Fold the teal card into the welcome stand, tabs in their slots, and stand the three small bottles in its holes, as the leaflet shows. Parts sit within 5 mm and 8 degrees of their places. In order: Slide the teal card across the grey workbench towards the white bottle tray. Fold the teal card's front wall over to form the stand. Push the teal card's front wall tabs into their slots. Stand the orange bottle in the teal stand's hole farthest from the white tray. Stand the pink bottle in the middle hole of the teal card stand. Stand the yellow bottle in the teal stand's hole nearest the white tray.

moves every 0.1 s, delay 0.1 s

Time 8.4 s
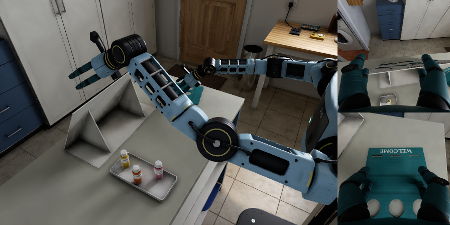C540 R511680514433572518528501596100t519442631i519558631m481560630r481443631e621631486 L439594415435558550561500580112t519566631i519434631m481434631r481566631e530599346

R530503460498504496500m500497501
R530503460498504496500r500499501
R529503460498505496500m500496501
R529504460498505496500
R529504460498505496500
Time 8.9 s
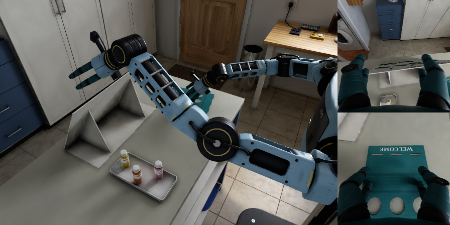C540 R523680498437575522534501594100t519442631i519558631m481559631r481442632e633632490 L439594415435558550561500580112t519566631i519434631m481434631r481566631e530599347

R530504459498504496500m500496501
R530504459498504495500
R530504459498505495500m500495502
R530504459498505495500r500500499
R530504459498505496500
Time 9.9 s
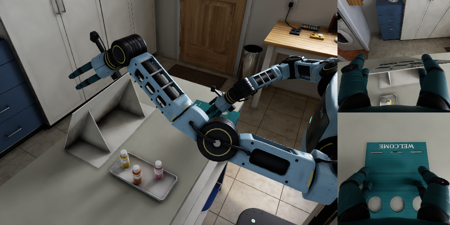C540 R548680465449582527547501588100t519442631i519558631m481559631r481441631e641634490 L439594415435558550560500580112t519566631i519434631m481434631r481566631e530599347

R522504470498504497500m500493501
R517503478r500501501
R511496487r500502501
R505488494498501498500m500494502
R497480505497501495500
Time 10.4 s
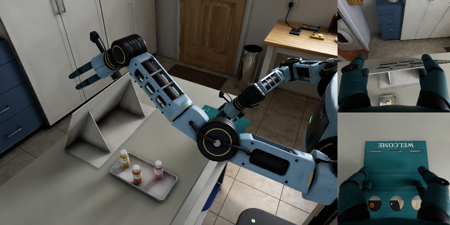C540 R556680455453584527551501586100t519442631i519558631m481555631r481441631e640636489 L439594415435558550560500580112t519566631i519434631m481434631r481566631e530599347

R490477514495501492500m500502500
R484482522492500487500m500504499
R480489527490500484500m500505499
R478493530489500483500
R477495531489500483500
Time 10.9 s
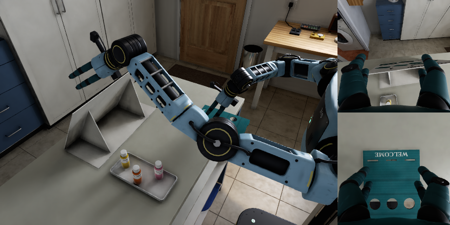C540 R550674463468593519551501586100t519442631i519558631m481557632r481442631e635632490 L439594415435557550560500580112t519566631i519434631m481434631r481566631e530599347

R478495530489500483500
R479495529490500483500
R482496525491500485500
R485497521493500488500
R489498515495500491500
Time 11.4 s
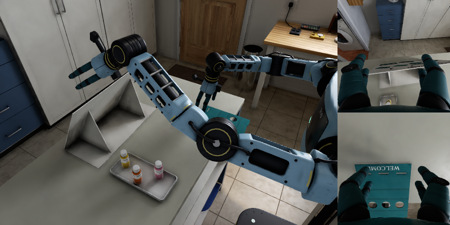C540 R541672475493600503552501586100t519442631i519558631m481558631r481442631e621629487 L439594415435558549560500580112t519566631i519434631m481434631r481566631e530599347

R493499510497500494500
hold
hold
hold
hold
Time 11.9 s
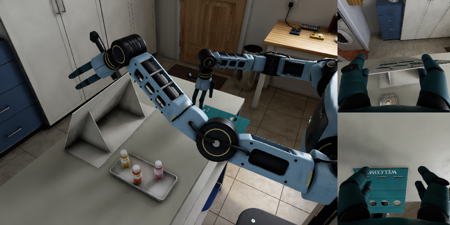C540 R539672479500600499552501586100t519442631i519558631m481558631r481442631e615627485 L439594415435558550560500580112t519566631i519434631m481434631r481566631e530599346

hold
hold
R500500500
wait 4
L502499500501501501500
L504497504503502501500
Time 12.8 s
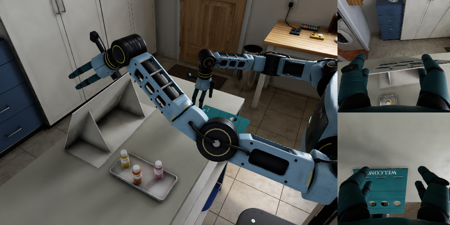C540 R538672479500600499552501586100t519442631i519558631m481558631r481442631e615627485 L439594415435557550561500580112t519566631i519434631m481434631r481566631e530599346

L507493510506505502500e499502497
L511489517510509503500e497503495
L517486523514513504500e496509490
L523482528518517504500e496511489
L532479532522520503500e495514487
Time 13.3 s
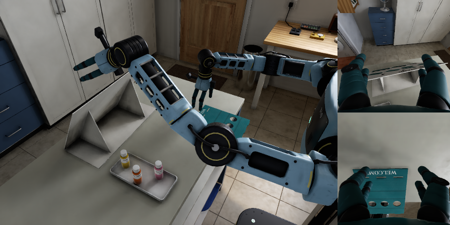C540 R538672479500600499552501586100t519442631i519558631m481558631r481442631e615627485 L443590422439548564569493572112t519566631i519434631m481434631r481566631e529601344

L541476533526522502500e495517483
L550475533529524501500e494519481
L559476529531525498500e495522479
L566479523532526493500e496523478
L571483516533526488500e497524476
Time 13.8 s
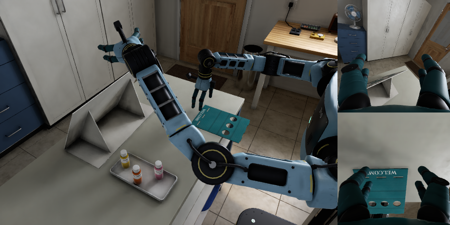C540 R538672479500600499552501586100t519442631i519558631m481558631r481442631e615628485 L463579437465515592588472538112t519566631i519434631m481434631r481566631e527608336

L571489508533524481500e498524474
L567497501531522474500e501526472
L561507495527519467500e503527472
L552519491523515460500e505528472
L543533489516511454500e507527470
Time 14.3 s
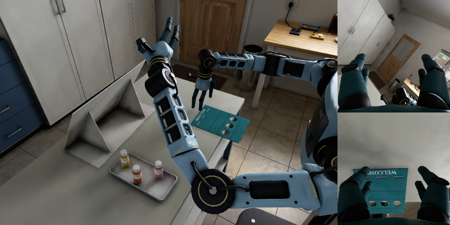C540 R538672479500600499552501586100t519442631i519558631m481558631r481442631e615627485 L492576440493477597576436490112t519566631i519434631m481434631r481566631e526617323

L536550489509507449500e508525471
L533566490501505447500e509521471
L534581490493503445500e510518471
L538593488485502446500e511516471
L546601484478502448500e511512472
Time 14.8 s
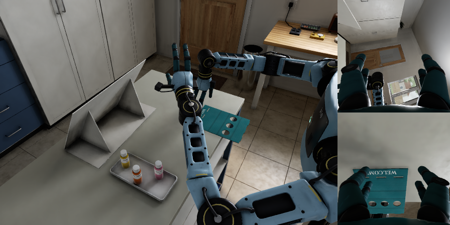C540 R538672479500600499552501586100t519442631i519558631m481558631r481442631e615627485 L507602436481479596509402481112t519566631i519434631m481434631r481566631e529627310

L556602479474502451500e511508473
L564597474472504455500e510504475
L569588469471505460500e509501478
L570575466472507465500e508500481
L568561465474508471500e506498484
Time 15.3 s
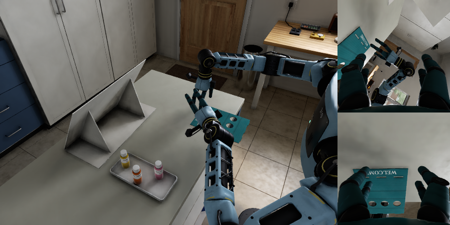C540 R538672479500600499552501586100t519442631i519558631m481558631r481442631e615627485 L532645426487528595444419516112t519566631i519434631m481434631r481566631e535632298

L561547467478508476500e505498488
L550534472482507481500e503498491
L536522479487506486500
L522512488492504492500
L511505494
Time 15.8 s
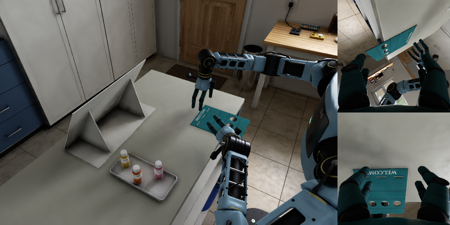C540 R538672479500600499552501586100t519442631i519558631m481558631r481442631e614628485 L554662413508554584425448541112t519566631i519434631m481434631r481566631e538632292

hold
hold
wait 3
L500500500
L500499501
L500499501
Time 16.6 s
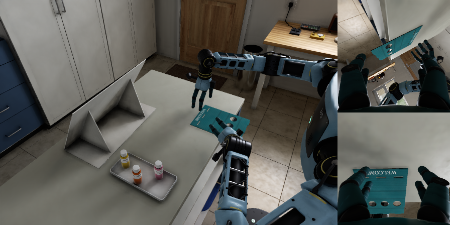C540 R538672479500600499552501586100t519442631i519558631m481558631r481442631e614628485 L556663413510556583425450543112t519566631i519434631m481434631r481566631e538632292

hold
hold
hold
R498500501500499500500t500510500i500490500m500492500r500509500 L503504499501500503500t500491500i500510500m500510500r500491500
R496500503t500512500i500488500m500489500r500512500 L506509500503500506500t500488500i500512500m500512500r500488500
Rt500512500i500488500m500489500 L511517500506500510500t500489500i500511500m500512500r500488500
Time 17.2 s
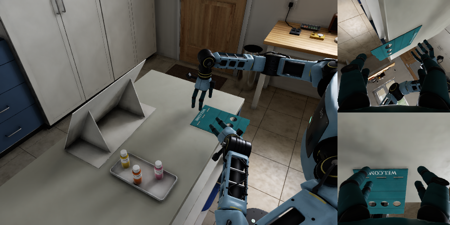C540 R538672479500600499551501586092t519447631i519555631m481555632r481446631e614628485 L556664413509555583426448543108t519562632i519438632m481438632r481562632e538632292

Rt500512500i500488500m500490500r500511500 L515523500508499514500t500489500i500511500m500511500r500489500
Rt500512500i500488500m500489500r500511500 L518528500510499517500t500489500i500511500m500511500r500489500
Rt500505500i500489500m500489500r500511500 L520530500511499520500t500489500i500511500m500511500r500489500
Rt500505500i500495500m500491500r500504500 L521532500512499521500t500489500i500511500m500511500r500489500
Ri500496500m500496500r500504500 L521533499512499521500t500489500i500511500m500511500r500489500
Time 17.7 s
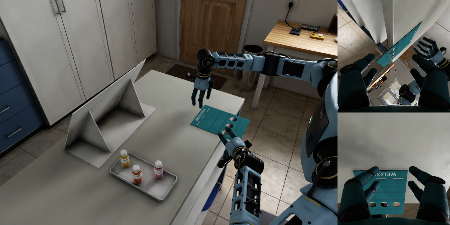C540 R537672480500600499551501586059t519462631i519538631m481539632r481462631e613627484 L562675414497545589440428534074t519544631i519454632m481455631r481546631e545643290

Ri500496500m500497500r500503500 L519530499511500519500t500489500i500511500m500511500r500489500
Rt500509499i500486498m500488498r500514498 L517526499509500516500t500488500i500511500m500511500r500489500
Rt500503499i500496499m500495499r500504499 L513519499506499512500t500488500i500511500m500511500r500488500
Rt500499500i500502500m500501500r500499500 L510513499504499508500t500488500i500512500m500512500r500488500
L505507499t500494500i500511500m500511500r500489500
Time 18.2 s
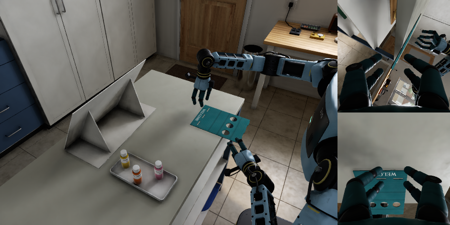C540 R537672480500600499551501586044t519469630i519529630m481530631r481470630e613627484 L568685414487530594460411523042t519527632i519469632m481470632r481530632e562657287

Lt500496499i500506499m500506499r500494499
Rm500502500 Lt500497499i500504499m500504499r500496499
Lt500499500
Li500502500
R501501500 L501499500m500501500r500499500
R501507500 L500500504
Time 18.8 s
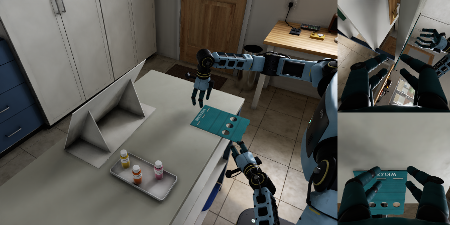C540 R537672480500600499551501586054t519465631i519535631m481535631r481465631e613627484 L569687414486529595462410522027t519521631i519478631m481478631r481522631e566659287

R501515499 L498500509
R501522499 L497501514
R501524499 L496501517
R501522499 L496500518
R501518499 L495500517
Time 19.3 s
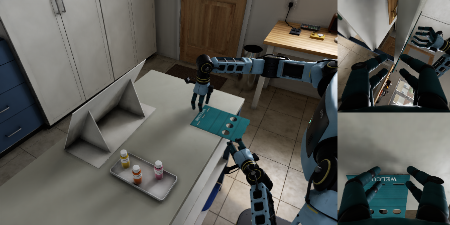C540 R537680480500600499551501586054t519465631i519535631m481535631r481465631e614630484 L568687419486529595462410522026t519521631i519479631m481479631r481521631e564661291

R501514499 L496500514
R501511499 L497501510
R501511500 L498500506
L499501503
hold
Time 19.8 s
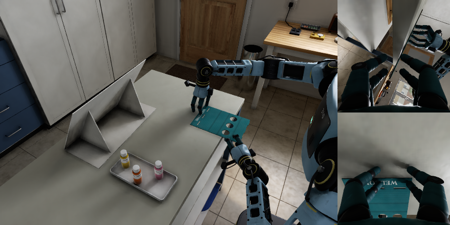C540 R537683480500600499551501586054t519465631i519535631m481536630r481466630e613631483 L566687424486529595462410522026t519521631i519479631m481479631r481521631e562662297

Rm500498501
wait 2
Rm500498502
Rr500499502 L499500502
hold
Rm500498502 L499500502
R502511500m500497502r500498502
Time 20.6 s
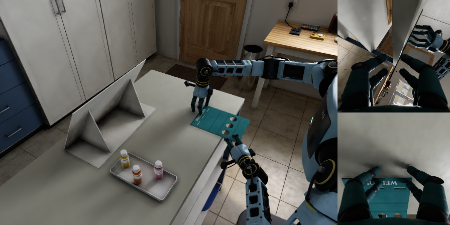C540 R537683480500600499551501586054t519465631i519535631m481536631r481466631e613631483 L566687424486529595462410522026t519521631i519479631m481479631r481521631e562662297

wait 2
Rm500497501r500498501 Lt500494500i500505500m500504500r500496500
hold
Lt500494500i500505500m500504500r500496500
Lt500494500i500505500m500504500r500496500
Rr500497501 Lt500494500i500505500m500504500r500496500
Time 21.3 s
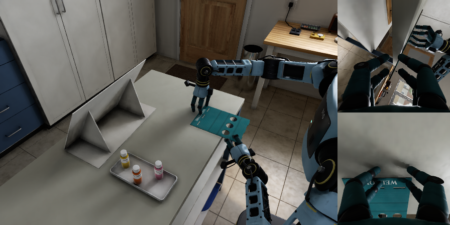C540 R537683480500600499551501586054t519465631i519535631m481536632r481465631e613631483 L566687424486529595462410522016t519515631i519484631m481482631r481517631e562662297

Lt500494500i500505500m500504500r500496500
Lt500494500i500505500m500504500r500496500
Rm500496500 Lt500494500i500505500m500504500r500496500
Lt500495500i500505500m500504500r500496500
Li500505500m500504500r500496500
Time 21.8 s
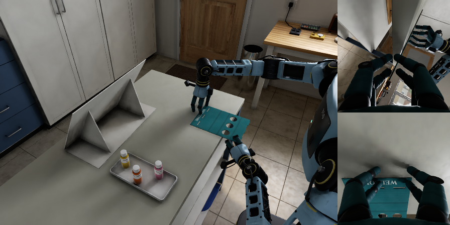C540 R537683480500600499551501586054t519465631i519535631m481535631r481465631e613631483 L566687424486529595462410522000t519506631i519491631m481488631r481512631e562662297

L500500501500500499500i500505500m500504501r500496501
L499498501498500496500m500504500r500496500
L498495501495501491500m500501500r500495500
Rr500497500 L498491502492501485500t500494497i500507496m500506497r500495497
L497489502489501480500t500487493i500518490m500517491r500484491
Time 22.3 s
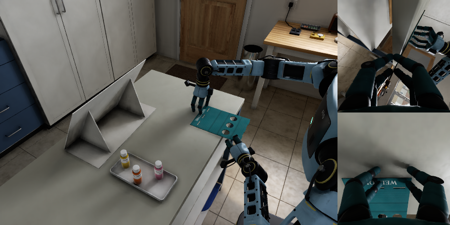C540 R537683480500600499551501586054t519465631i519535631m481535631r481465631e613631483 L566686424489532594456413524000t519506632i519493632m481490632r481508631e559661298

L497488502487501477500t500479488i500529481m500529482r500474483
Rr500498501 L497488502486501476500t500475484i500535474m500535475r500468477e466473514
L497488502485501476500e469473515
R501511499500499501500 L496488502486501476500i500535474
L496489502486501475500
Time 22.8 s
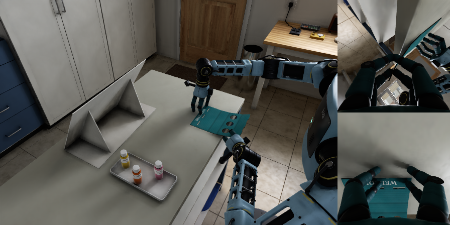C540 R537683480500600499551501586054t519465631i519535631m481535631r481464631e613631483 L565682425503550586431438539000t519503631i519494631m481492631r481505629e545651303

Rm500497502 L496491502486501475500
L496493503486501475500
L496494503487500475500
L495495503487500474500
R502511500r500498502 L495495503487500474500r500470478
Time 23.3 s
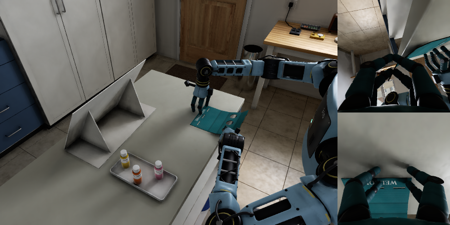C540 R537683480500600499551500586054t519465631i519535631m481535631r481465631e613631483 L564678425525561575416475548000t519503631i519494631m481492631r481505629e535640309

L495495503487500474500
L495495504488500475500
L495495504488500474500
L495495504489499474500
L495496504489499474500
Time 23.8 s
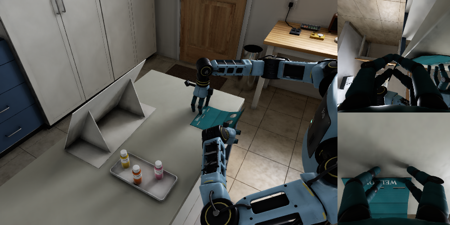C540 R537683480500600499551501586054t519465631i519535631m481535632r481465632e613631483 L563676426548560564415517549000t519503631i519494631m481492631r481504629e533638315

L495497503489498474500
L495497503489497474500
Rm500497500 L496498503490497474500
Rr500499500 L496498503490497474500
L495497504491496474500
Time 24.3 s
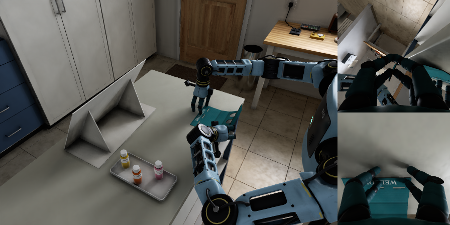C540 R537683480500600499551501586054t519465631i519535631m481535631r481465632e613631483 L562674427568547557427555541000t519503631i519494631m481492631r481504629e535642320

L495496504492494474500
Rm500498501 L495495504493491475500e506510502
L495494505495489476500e507510496
L494493505496487476500e508511492
R501511500r500500501 L493492506496485476500
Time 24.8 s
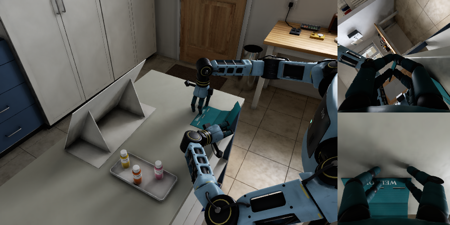C540 R537683480500600499551501586054t519465631i519535631m481535631r481464631e613631483 L561672429575526561450582527000t519503631i519494631m481492631r481504629e538646323

L493492506495485477500
L492492507494485477500
L492493507493485477500
L491493508492485478500
L490494508490485478500
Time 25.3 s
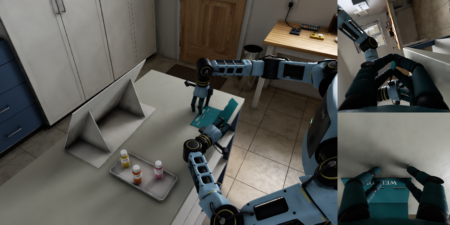C540 R537683480500600499550501586054t519465631i519535631m481535631r481464631e613631483 L558667432566507575477597511000t519503631i519494631m481492631r481504629e542651319

Rm500499501 L489494508490486479500
Rm500499502 L489494509489486478500
Rr500501502 L489494509488486479500e505504493
L488495510487487479500e505504494
L488496510486488480500
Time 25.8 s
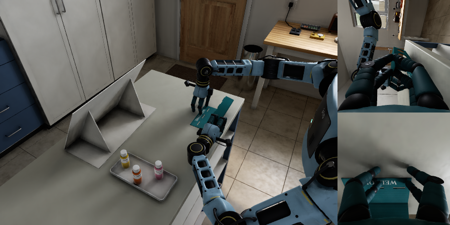C540 R537683480500600499550501586054t519465631i519535631m481535631r481465631e613631483 L553664436550502586508599493000t519503631i519494631m481492631r481504629e543653315

L487498510485488480500
Rr500500501 L487499510484489480500
L487500510483489480500
L487500510483490481500
Rm500499501 L487500510483490481500
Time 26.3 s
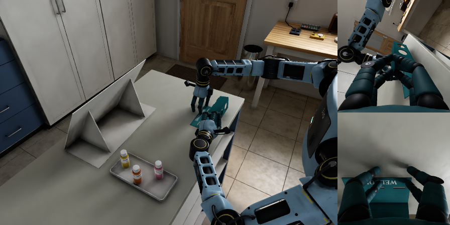C540 R537683479500600499550501586054t519465631i519535631m481535632r481465632e613631483 L547663440537509592540588475000t519503631i519494631m481492631r481504629e541650315

L486501510482491481500
Rr500501500 L486503510482492481500
L486505510481494480500
L486506510481495480500
Rm500499500r500501500 L487506510481496480500
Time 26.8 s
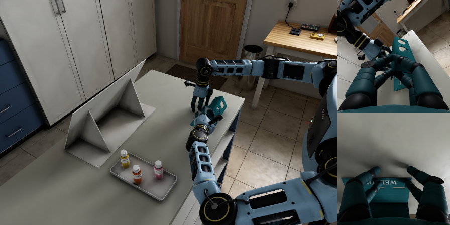C540 R537683479500600499550501586054t519465631i519535631m481535631r481465631e613631483 L541664444532523592566564461000t519503631i519494631m481492631r481504629e533639319

L487507509481496480500
L487508509481497480500e494483521
Rm500499501 L487509509481497480500e496486523
L488510509481498480500e499490525
L489511508481498480500e502496526
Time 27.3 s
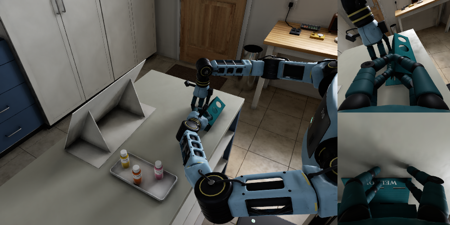C540 R537683479500600499550501586054t519465631i519535631m481535631r481465631e613631483 L536668448537537585583528451000t519503631i519494631m481492631r481504629e529630327

Rr500501501 L490512508481499481500
L491513507482499482500
Rm500499502 L492511506485499485500e507503526
L494509505489499488500
hold
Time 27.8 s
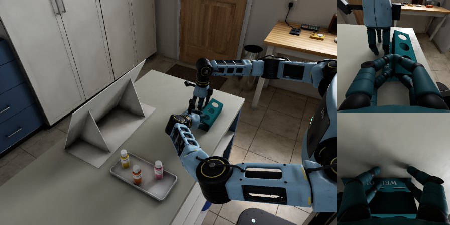C540 R537683480500600499550501586054t519465631i519535631m481535631r481464631e613631483 L532673451548546575586493450000t519503631i519494631m481492631r481504629e531629339

L499503501497500497500
Rm500500502 L500501501
Rr500502502
hold
L500500501499500500500
L499502501498500498500
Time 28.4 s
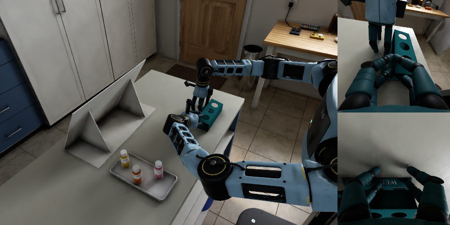C540 R537683479500600499550501586054t519465631i519535631m481535632r481465631e613631483 L531674451550546573586487450000t519503631i519494631m481492631r481504629e532630342

Rr500501501 L499504501497500496500
L499506501497500496500
Rr500501500 L499505501
L500504500
Rm500500501 L501503499
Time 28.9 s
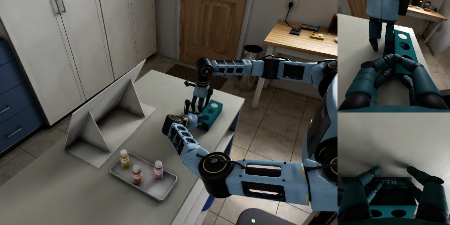C540 R537683479500600499550501586054t519465631i519535631m481535632r481465632e613631483 L531675451552546572585482450000t519503631i519494631m481492631r481504629e533631344

L502503499
L502503499
Rm500500501 L500502500
Rm500500501 L499502501
Rm500500501 L498503502499500500500
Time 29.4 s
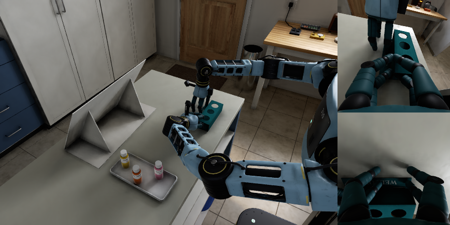C540 R537683479500600499550500586054t519465631i519535631m481535631r481465631e613631483 L531676451552546572585482450000t519503631i519494631m481492631r481504629e533631344

Rm500500501 L497503502
Rm500501500 L498503501
Rm500501500 L500504500
Rm500500501
Rm500500501 L500505500
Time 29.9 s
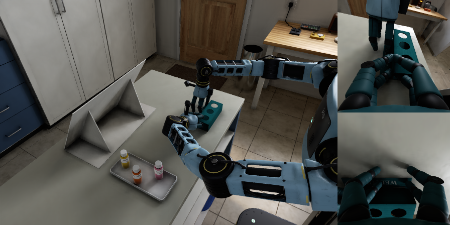C540 R537683479500600499550501586054t519465631i519535631m481535631r481465631e613631483 L531676451552546572585482451000t519503631i519494631m481492630r481504629e534631344

L500505500
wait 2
L500503500
L500502500
L500501500
L499501500
L499501501
Rr500502501
L498502501m500533476
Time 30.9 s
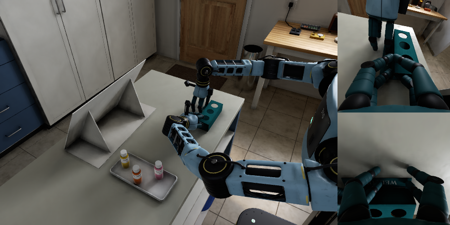C540 R537683479500600499550501586054t519465631i519535631m481535631r481465631e613631483 L531676451552546572585482451000t519503631i519494631m481492630r481505629e533631344

Rm500500502
hold
L499503500
hold
L499504500
L499505500
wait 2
L499503501
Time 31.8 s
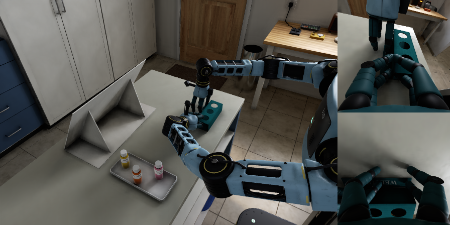C540 R537683479500600499550501586054t519465631i519535631m481535631r481465631e613631483 L531676451552546572585482450000t519503631i519494631m481492630r481505629e534631345

L499501501
L499499500
L499498500
L499498500
hold
hold
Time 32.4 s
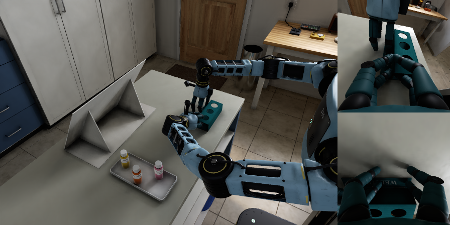C540 R537683479500600499550501586054t519465631i519535631m481535631r481465631e613631483 L531676451552546572585482451000t519503631i519494631m481492630r481504629e533631344

L500501500
L500502500
L500503500
L500503500
L500503500
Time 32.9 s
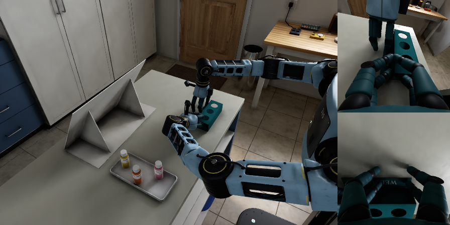C540 R537683479500600499550501586054t519465631i519535631m481535631r481465631e613631483 L531676451552546572585482451000t519503631i519494631m481492630r481504629e534631344

L500503500
L499503500
hold
L500503500
Rm500501501 L500503500
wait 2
